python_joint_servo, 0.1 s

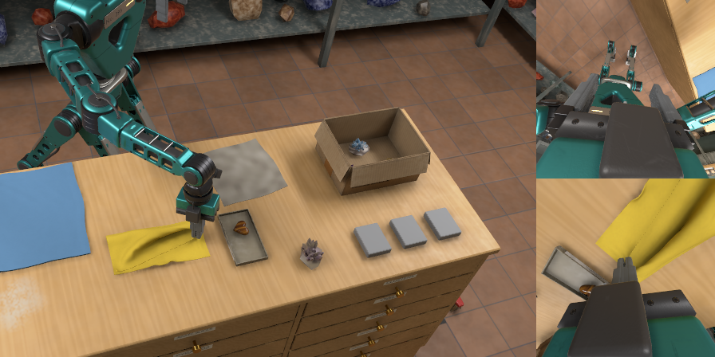R joints 93 37 -94 34 -91 85 -104, 614 -448 28, 9 -7 -99, -98 -18 -8, 2. L joints 145 11 -93 88 -36 98 -99, 283 -21 317, 0 0 -100, 0 -100 0, 94. Torso joints 131. Camera 1009 -1305 1319, -18 64 -74, 90 42 14
right.servo_j([1.620, 0.650, -1.637, 0.587, -1.586, 1.489, -1.810])
right.gripper.move(0.002)
left.servo_j([2.527, 0.187, -1.615, 1.544, -0.629, 1.716, -1.731])
left.gripper.move(0.094)
torso.move(0.131)

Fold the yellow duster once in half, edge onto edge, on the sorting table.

right.servo_j([1.626, 0.651, -1.633, 0.572, -1.593, 1.460, -1.806])
right.gripper.move(0.001)
